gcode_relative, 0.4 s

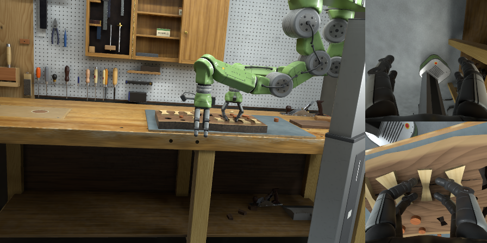R 492 -14 938, 0 -1 -100, 78 62 0, 35, tips 18 -25 146, 18 26 146, -18 25 146, -18 -26 147. L 310 480 982, -1 0 -100, 65 -76 0, 126, tips 18 74 147, 18 -74 147, -18 -74 147, -18 74 147. Base. Camera -543 1576 1315, 64 -74 -22, -74 -67 8

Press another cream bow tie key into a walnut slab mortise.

T1 G91 G1 X1.4 Y-5.2 Z19.7 A-0.1 B-0.1 C0.5 S27.8
T1 M100 (thumb) 0.0 -0.9 -0.2
T1 M100 (index) 0.0 -4.0 -0.5
T1 M100 (middle) 0.0 -3.9 -0.4
T1 M100 (ring) 0.0 5.3 -0.4
